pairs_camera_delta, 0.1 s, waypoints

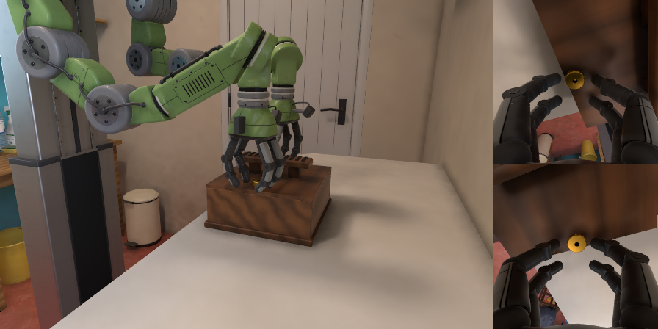R 12 34 692, 0 97 26, 80 16 -58, 40, tips 18 -28 146, 18 28 146, -18 28 146, -18 -28 146. L 90 -22 909, -1 97 26, -67 19 -72, 40, tips 18 28 147, 18 -28 146, -18 -28 146, -18 28 147. Base. Camera 333, 0 -97 -26

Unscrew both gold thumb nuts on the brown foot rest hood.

R: position x=-3 y=-1 z=+1 rotation rx=+0.0 ry=+9.2 rz=+2.5 grip=+1 thumb thumb_x=+0 thumb_y=+0 thumb_z=+0 index index_x=+0 index_y=+0 index_z=+0 middle middle_x=+0 middle_y=-1 middle_z=+0 ring ring_x=+0 ring_y=+0 ring_z=+0 | L: position x=+2 y=+0 z=+3 rotation rx=+0.0 ry=+9.2 rz=+2.5 grip=-1 thumb thumb_x=+0 thumb_y=+0 thumb_z=+0 index index_x=+0 index_y=+0 index_z=+0 middle middle_x=+0 middle_y=+0 middle_z=+0 ring ring_x=+0 ring_y=+0 ring_z=+0 | base forward=+0 left=+0 turn_left=+0.0
